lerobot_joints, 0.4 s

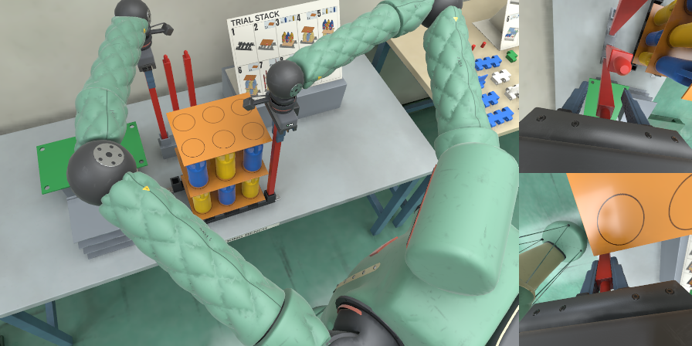R joints 109 48 -98 131 -77 87 16, 563 -135 1110, 0 0 -100, 91 -42 0, 20. L joints 109 12 -113 62 -65 83 110, 972 -8 1120, 0 0 -100, -91 42 0, 60. Torso joints 671. Base. Camera 149 414 1997, 34 -40 -85, -71 -70 4
{"right_j1.pos": 109.1, "right_j2.pos": 48.1, "right_j3.pos": -97.7, "right_j4.pos": 130.7, "right_j5.pos": -76.5, "right_j6.pos": 86.8, "right_j7.pos": 16.3, "right_grip.pos": 18, "left_j1.pos": 109.0, "left_j2.pos": 12.1, "left_j3.pos": -112.6, "left_j4.pos": 62.2, "left_j5.pos": -65.1, "left_j6.pos": 82.7, "left_j7.pos": 110.2, "left_grip.pos": 55, "t1.pos": 670.6, "forward.pos": 0.0, "left.pos": 0.0, "turn_left.pos": 0.0}

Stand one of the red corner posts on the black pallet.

{"right_j1.pos": 108.7, "right_j2.pos": 48.0, "right_j3.pos": -97.9, "right_j4.pos": 130.6, "right_j5.pos": -77.0, "right_j6.pos": 86.6, "right_j7.pos": 16.4, "right_grip.pos": 0, "left_j1.pos": 109.0, "left_j2.pos": 12.1, "left_j3.pos": -112.6, "left_j4.pos": 62.1, "left_j5.pos": -65.1, "left_j6.pos": 82.7, "left_j7.pos": 110.2, "left_grip.pos": 55, "t1.pos": 670.6, "forward.pos": 0.0, "left.pos": 0.1, "turn_left.pos": 0.0}
